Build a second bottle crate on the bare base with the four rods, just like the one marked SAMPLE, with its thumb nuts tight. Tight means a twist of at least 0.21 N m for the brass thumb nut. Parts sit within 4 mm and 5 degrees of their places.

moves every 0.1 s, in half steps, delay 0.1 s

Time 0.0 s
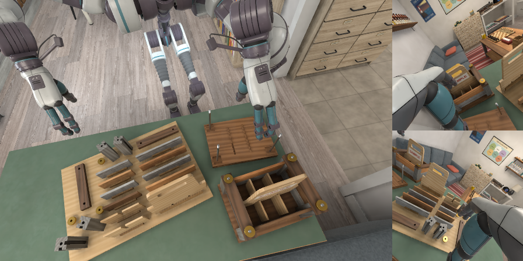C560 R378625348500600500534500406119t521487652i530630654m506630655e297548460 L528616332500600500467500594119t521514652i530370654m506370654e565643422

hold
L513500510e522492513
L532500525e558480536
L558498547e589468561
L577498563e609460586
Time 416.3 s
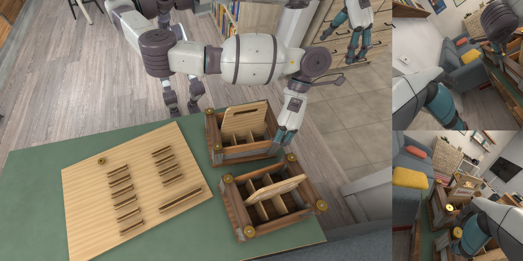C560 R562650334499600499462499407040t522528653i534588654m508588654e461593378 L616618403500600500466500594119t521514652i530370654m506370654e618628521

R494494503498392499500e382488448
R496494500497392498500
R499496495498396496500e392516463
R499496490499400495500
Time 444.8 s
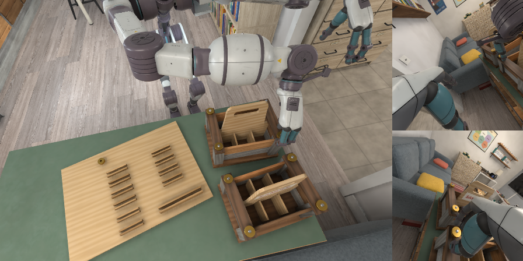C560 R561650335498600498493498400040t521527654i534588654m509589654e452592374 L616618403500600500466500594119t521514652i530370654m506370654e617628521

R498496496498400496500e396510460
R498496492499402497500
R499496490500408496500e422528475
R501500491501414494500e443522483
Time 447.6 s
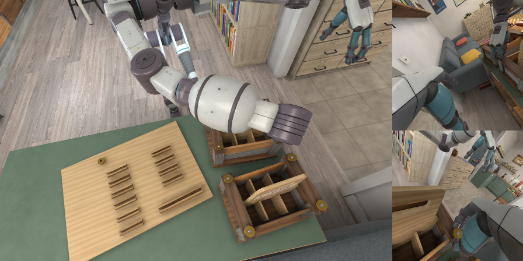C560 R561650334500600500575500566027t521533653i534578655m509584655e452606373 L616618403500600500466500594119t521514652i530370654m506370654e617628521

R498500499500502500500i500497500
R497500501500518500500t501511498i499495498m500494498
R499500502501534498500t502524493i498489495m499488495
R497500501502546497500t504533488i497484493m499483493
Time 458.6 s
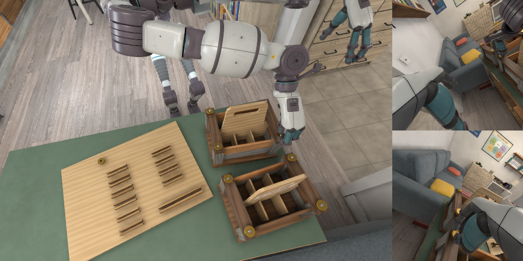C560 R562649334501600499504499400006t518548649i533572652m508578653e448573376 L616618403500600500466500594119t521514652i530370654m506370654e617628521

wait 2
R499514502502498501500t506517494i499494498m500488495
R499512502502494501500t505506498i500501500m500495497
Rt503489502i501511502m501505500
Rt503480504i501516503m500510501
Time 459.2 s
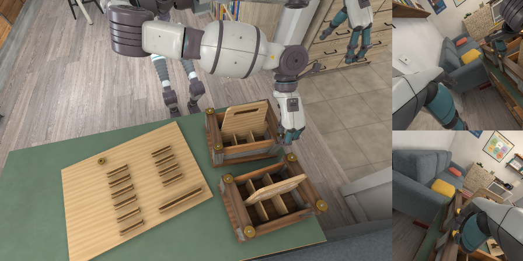C560 R562649334501600499507499400006t519548650i533572652m509578653e447573376 L616618403500600500466500594119t521514652i530370654m506370654e617628521

Rt503477504i501517503m500511502
Rt502476504
Rt502476503i500502500m500502500
Rt500495501
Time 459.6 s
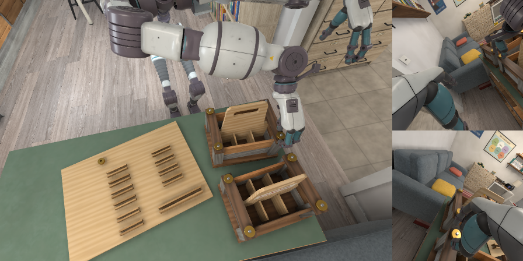C560 R562650334501600500507500400039t522529653i534589655m509588655e447573375 L616618403500600500466500594119t521514652i530370654m506370654e617628521

Rt499503500
R499498502t499507500
hold
hold
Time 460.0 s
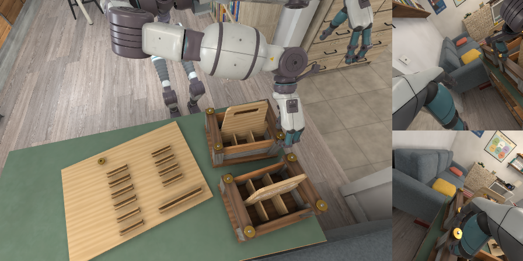C560 R562650335500600500507500400042t521525654i534588655m509588654e447574376 L616618403500600500466500594119t521514652i530370654m506370654e617628521

R499500502499462502500
R497498501499426502500e426502471
R493496496498414499500
R495494497498416496500
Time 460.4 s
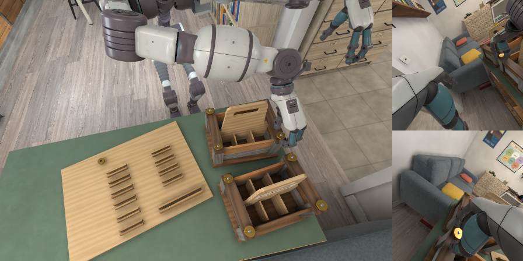C560 R562650335499600499534500406040t521528654i534588655m509588654e440574373 L616618403500600500466500594119t521514652i530370654m506370654e617628521

R499498495498424496500e437532473
R500500493499430497500
R500500496502434497500
R499504497504442498500t500502499i500498500m500499500
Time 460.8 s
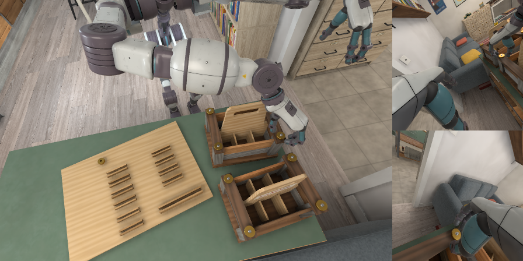C560 R562649334500600497580498440040t521528654i534588655m509588654e427580367 L616618403500600500466500594119t521514652i530370654m506370654e617628521

R500504500504464500500t500505499i500495500m500496500
R500504504505488503500t500508499i500497500m500497500
Rt500499500i500499500m500500501
Rt500500501i500499500m500499500
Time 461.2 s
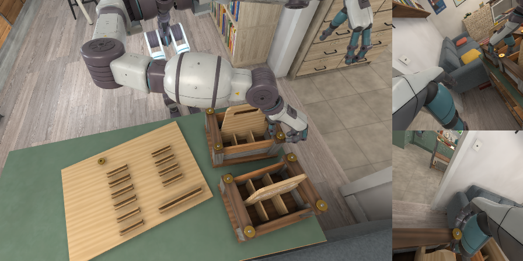C560 R562650334500600499593500464033t522532653i534585655m509585654e425588365 L616618403500600500466500594119t521514652i530370654m506370654e617628521

Rt500506499i499495499m500496499
Rt500500501i500499500m500498500
Rt500504500i500498500m500498500
Rt500497501i500502501m500501501
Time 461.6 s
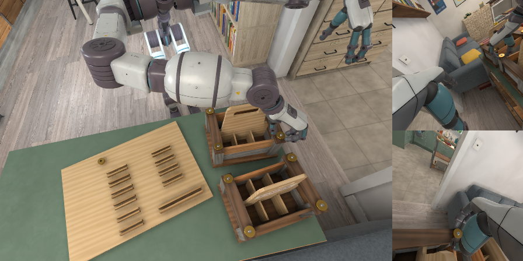C560 R562650335500600500593500464027t522535653i533582654m509583654e425589365 L616618403500600500466500594119t521514652i530370654m506370654e617628521

Rt500502500i500498500m500497500
R500502500t500505500i500495500m500495500
hold
Rt500505500i500495500m501500500
R500502500500502500500t500500499i500495500
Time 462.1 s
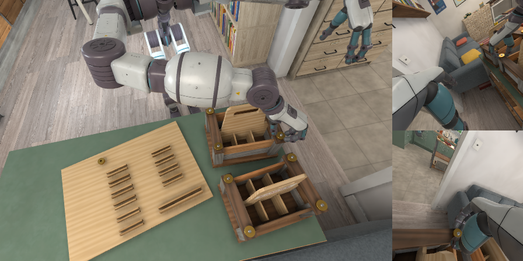C560 R562650335500600500593500464023t522536654i534579655m509581655e425589365 L616618403500600500466500594119t521514652i530370654m506370654e617628521

Ri500495500m500501499e502494501
Rt500508498i500498499m499495498
Rt502521494i499493497m499489496
R500500500500510500500t503527492i498490496m499487496
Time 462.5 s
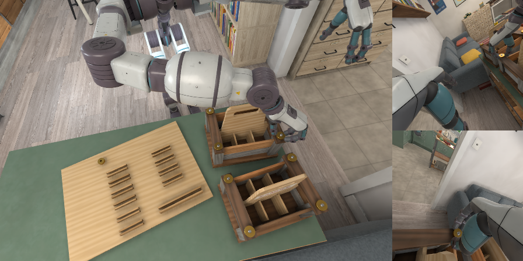C560 R562650335500600500593500463022t521536653i534575655m509582654e425588365 L616618403500600500466500594119t521514652i530370654m506370654e617628521

R501498498500526500500t503528491m500487495
R501498498500536500500t503528490i498489496m500487495e511464509
R501498498498540499500t505532488i497487495m499485494
R502498497498544499500t507534487i497486495m499483494
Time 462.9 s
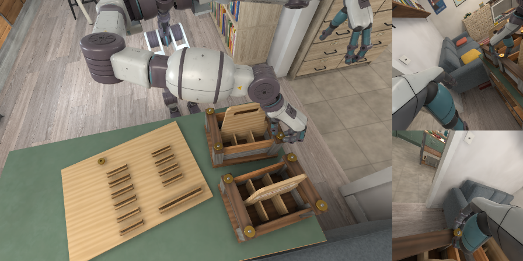C560 R562651335500600500586500449018t519539653i534574654m509580654e426584366 L616618403500600500466500594119t521514652i530370654m506370654e617628521

R502498497498544499500m499483493e526464515
R501496494498544499500t511534487m499482493
R500496496500546500500
R498498496499536502500i498491496m499480491
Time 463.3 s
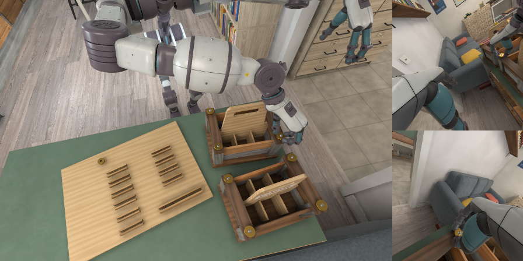C560 R562651335501600500566499425014t521542653i533570653m509582655e431577369 L616618403500600500466500594119t521514652i530370654m506370654e617628521

R497500498501518503500
Rt503530488i498493497m499479491
hold
hold
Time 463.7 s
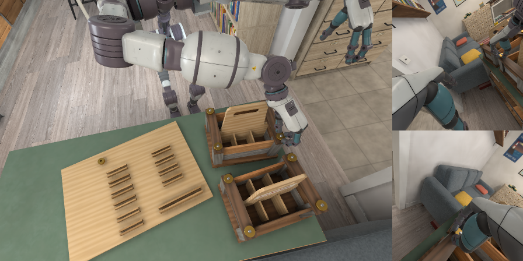C560 R563650335500600500553500415013t523543652i533569652m509583655e434575370 L616618403500600500466500594119t521514652i530370654m506370654e617628521

hold
R495498497501498503500t502515495i499496499m500488496
R495498497500494500500t501500500i501500500m500499500
R495498497500496500500t500499500i500501500m500501500
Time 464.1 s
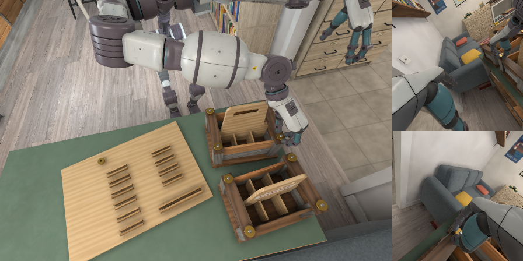C560 R563650335500600500555500416014t522542652i533570653m509583655e434575370 L616618403500600500466500594119t521514652i530370654m506370654e617628521

hold
R497498498t499500500
Rt500499500i499501500m500500499
Rt500495500i500505500m500504500
Rt499488500i500513501m500508499
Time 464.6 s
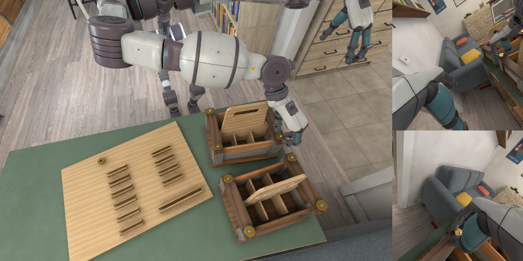C560 R562650335500600500556500417018t522540653i533572653m509585655e434576370 L616618403500600500466500594119t521514652i530370654m506370654e617628521

R497500498t499488500i500518501m500509499
Ri499517500m500504499
Ri500506500m500499500
Ri500499500m500496500
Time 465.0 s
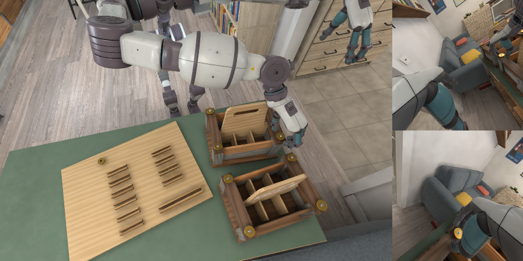C560 R562650334500600500556500417042t521529653i533589654m509594654e433576370 L616618403500600500466500594119t521514652i530370654m506370654e617628521

Rm500496500
Ri500498501m500497500
hold
hold
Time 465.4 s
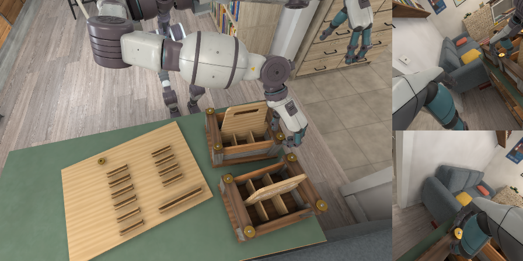C560 R562650335500600500556500417041t521527653i533589654m509589654e434576370 L616618403500600500466500594119t521514652i530370654m506370654e617628521

R502500501
hold
R498500499500484500500e486500496
R496498495499458497500
R495496493499444497500
